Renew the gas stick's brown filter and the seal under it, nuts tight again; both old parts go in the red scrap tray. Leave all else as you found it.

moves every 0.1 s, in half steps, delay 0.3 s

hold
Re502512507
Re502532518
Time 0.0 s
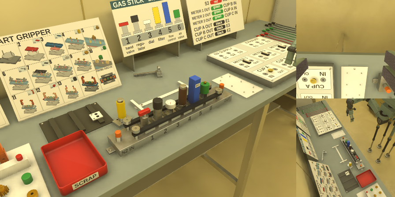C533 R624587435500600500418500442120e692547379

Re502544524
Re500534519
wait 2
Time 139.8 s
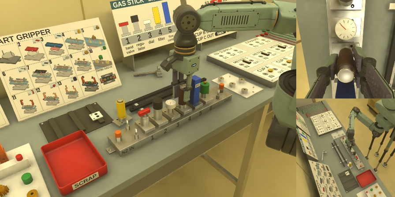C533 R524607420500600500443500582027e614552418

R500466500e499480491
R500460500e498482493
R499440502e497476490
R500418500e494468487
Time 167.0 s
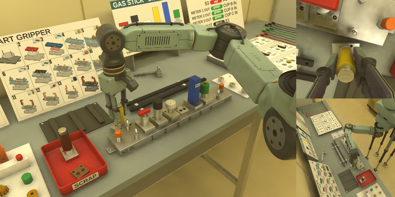C533 R472615407500600500435500424027e558567431

R500464500
R500448500
R502438501500502500500e499462491
R508418503500508500500
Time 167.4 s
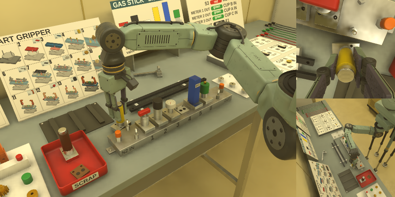C533 R472613407500600500435500424026e558567431

R520404505500520500500
R545412511500550500500e537448490
R570430518500580500500e572444489
R591444526500596500500e596448487
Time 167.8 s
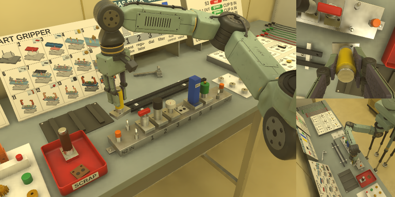C533 R473597407500600500431500428026e558559429

R603456528501604498500e608452481
R609466528499608497500e616456471
R611474528498608499500e620462461
R606478529500602500500e612474459
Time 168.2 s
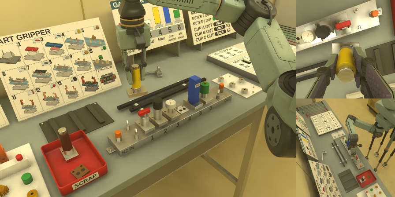C533 R490582411499600500402499481026e572548426

R603480528501596498500e596496468
R581490522499576497500
R558504516498556499500
R531530509500532500500
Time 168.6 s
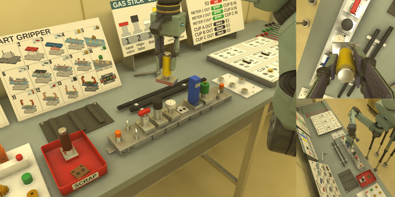C533 R513577417499600501418499557026e598540419

R509550503
R502562501
R500564500498500499500
R500560500
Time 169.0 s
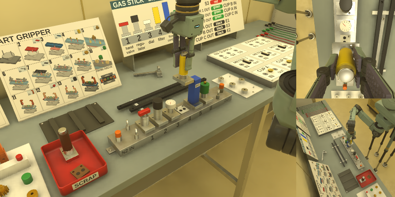C533 R524580420499600500443499582026e611541414

R500558500
R500554500
R502544501e506512502
R500524500
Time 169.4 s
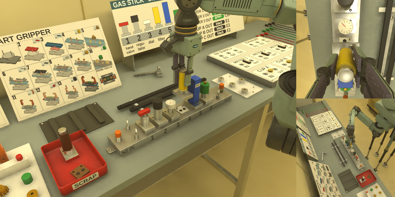C533 R524595420500600500443500582026e613547416

R501506498
hold
hold
hold
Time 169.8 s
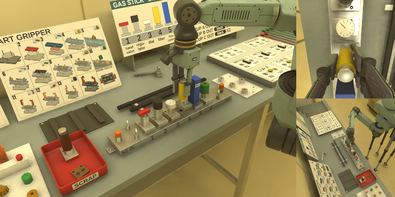C533 R524603420500600500443500582026e614551417

R500502500
R500506500
R500508500
R500508500
R500506500
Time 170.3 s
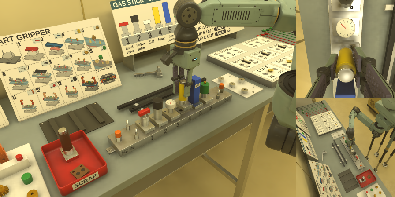C533 R524603420500600500443500582026e614551417

R500506500
R501508498
R501508498
R500506500
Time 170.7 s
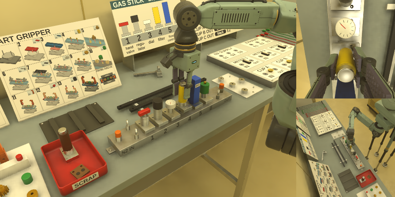C533 R524605420500600500443500582026e614552418

R500506500
R500504500
hold
hold
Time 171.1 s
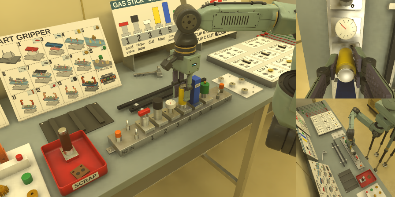C533 R524607420500600500443500582026e614553418

R500498500
hold
hold
hold
R500500500500500500515
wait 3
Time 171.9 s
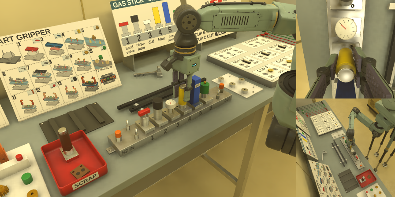C533 R524607420500600500443500582026e614553418

hold
hold
R500492500
R500472500
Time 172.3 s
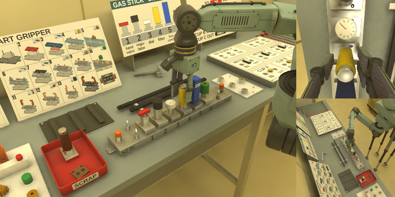C533 R524607420500600500443500582042e614553418

R500450500
R500438500
R499436504
R498436512
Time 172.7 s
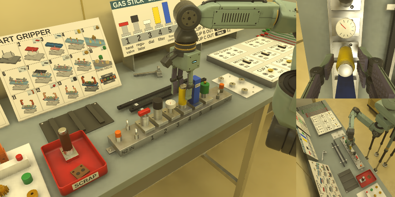C533 R524603420500600500443500582042e614552418

R494448530501500498480
R485476567e476492508
R480512593e470510519
R481554595e476530526
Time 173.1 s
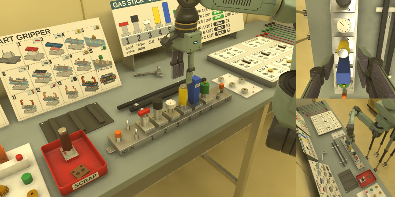C533 R524589422500600500443500582041e613547416

R484586581e482544528
R486600569e486554527
R488598557e490552522
R491578539e493538514
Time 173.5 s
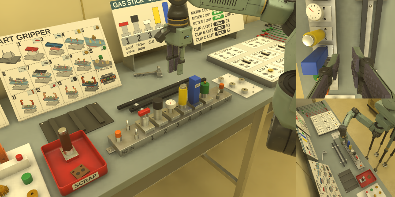C533 R520595441501600499443501582022e607549420

R494550523
R497524509
hold
hold
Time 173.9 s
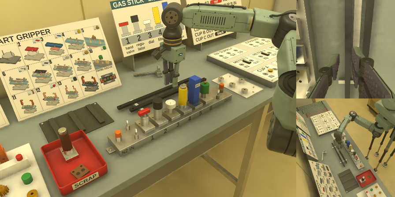C533 R518613452501600499443501582022e603559425

hold
R500510500
R500520500
R500526500
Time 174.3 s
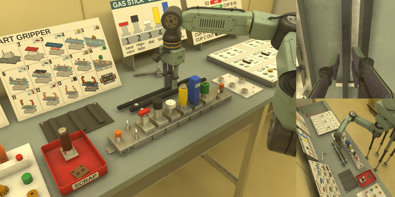C533 R517615452500600500443500582022e603561425

R500526500
R500524500
R500520500
R500512500
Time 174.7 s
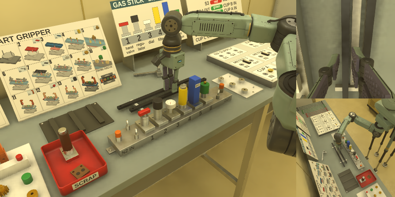C533 R517620452500600500443500582022e604563426

R500504500500500500485
hold
hold
hold
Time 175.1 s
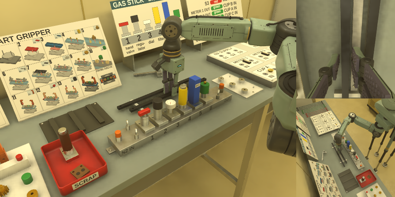C533 R517623452500600500443500582022e604565426

hold
hold
hold
hold
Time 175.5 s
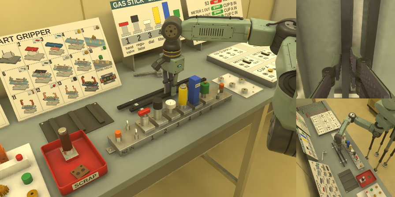C533 R517623452500600500443500582014e604565426

hold
hold
R500482500
R500466500e502478494
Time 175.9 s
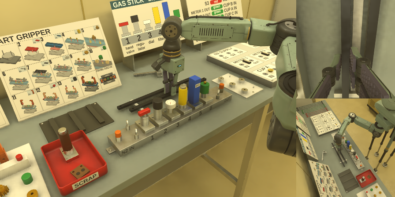C533 R517623452500600500443500582013e604565426

R501456498
R499454496
R495448477
R490442456
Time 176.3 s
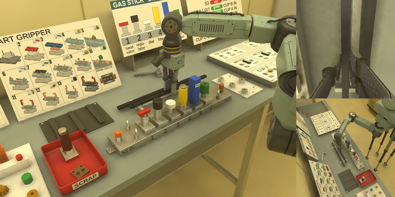C533 R517618452500600500443500582013e604563426

R488446445e500464489
R489452441
R485466429
R484484420
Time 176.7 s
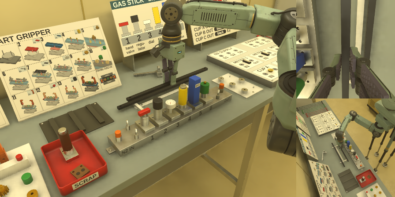C533 R516607446500600501443500582013e603557424

R491500429
R501512448
R509524463e514504496
R513530475e518506496
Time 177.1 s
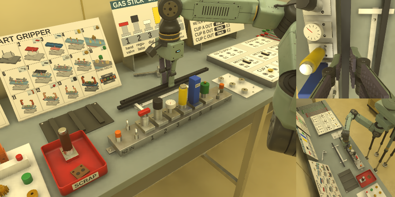C533 R513601430500600501443500582013e602551423

R510526484
R505520493
hold
R500502500
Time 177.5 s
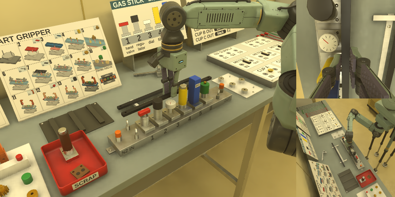C533 R515606422500600500443500582013e605552422

hold
hold
R500502500
R500506500
R500510500
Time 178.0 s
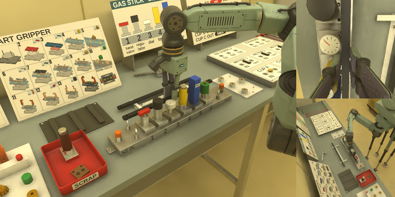C533 R515608422500600500443500582013e605553422

R500510500
R500510500
R500510500
R502510501
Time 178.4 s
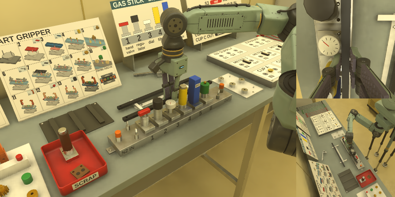C533 R515610422500600500443500582013e605554422

R502510501
R500510500
R500510500
R500510500
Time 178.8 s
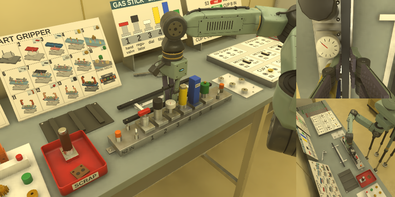C533 R515612422500600500443500582013e605555423

R500510500
R500508500
hold
hold
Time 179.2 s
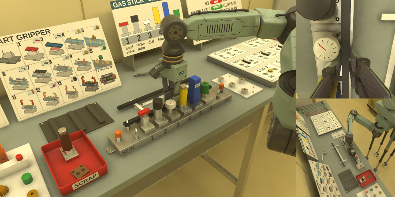C533 R515615422500600500443500582013e605556423

hold
R500500500500500500510
R500500500500500500507
hold
hold
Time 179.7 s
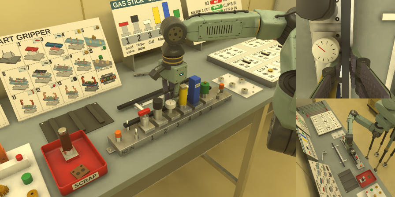C533 R515616422500600500443500582013e605557423

R500490500
R500472500
R495454507
R487444519e487474495
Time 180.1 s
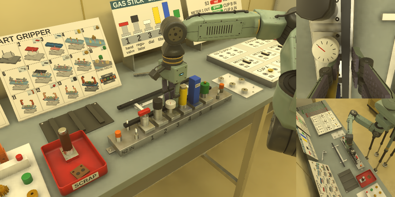C533 R515615422500600500443500582020e605557423

R479442531500498500500e477472498
R473438539500494500500e470478502
R475454540500472500500e470494508
R484482539500440500500e476518515
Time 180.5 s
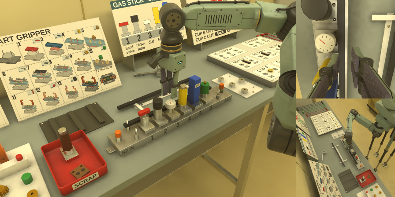C533 R513605425500600500443500582020e604553423

R491504537502412501500e485538518
R494514536502396501500e487546519
R496518537500388500500e487548519
R496518537500386500500e487530512
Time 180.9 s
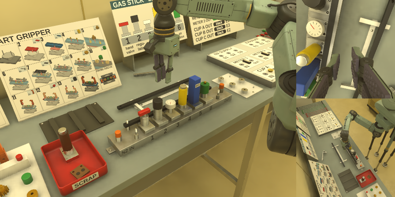C533 R509598433500600499420500560021e598552424

R493518538502386501500e492506504
R496520537502388501500e493500502
R496522535500386500500e493500502
R495526532500386500500e492514506
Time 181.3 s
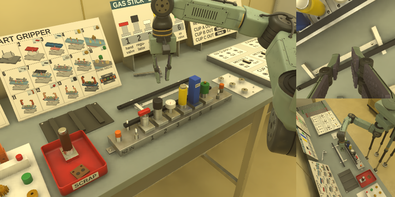C533 R508601442500600499402499480020e595561428

R496528530502386501500e493528508
R496530528502386501500e490532509
R496528528502388501500e488530509
R496528528500390500500e491532507
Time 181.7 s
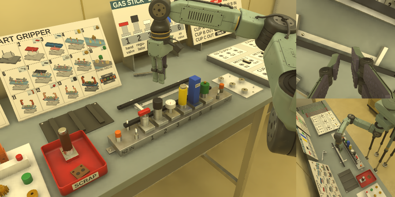C533 R507606449500600499452499412020e593562429

R496526522500404500500e489528507
R497520514502428501500e497518503
R500512506502458501500
R500504500500482500500
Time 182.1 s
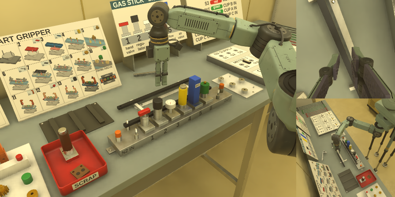C533 R506613455500600499533499406020e591569431

R500500500500496500500
R500500500
hold
R500506500
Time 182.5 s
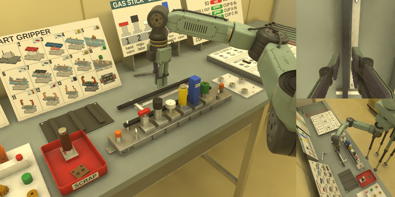C533 R506615456500600499557499418020e591572431

R500516500
R500524500
R500524500
R500524500
R501524498
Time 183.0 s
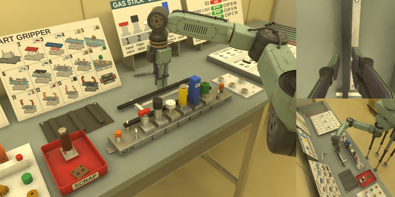C533 R506617457500600500557500418021e591573431

R501518498
hold
R498500499500500500486
hold
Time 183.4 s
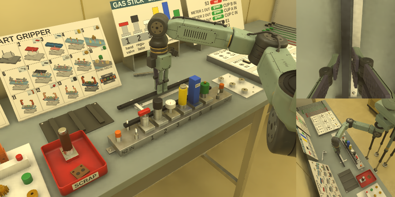C533 R506622456500600500557500418020e591576431

hold
hold
hold
hold
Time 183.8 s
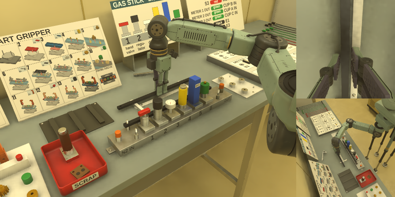C533 R506623456500600500557500418017e591577432

hold
hold
hold
hold
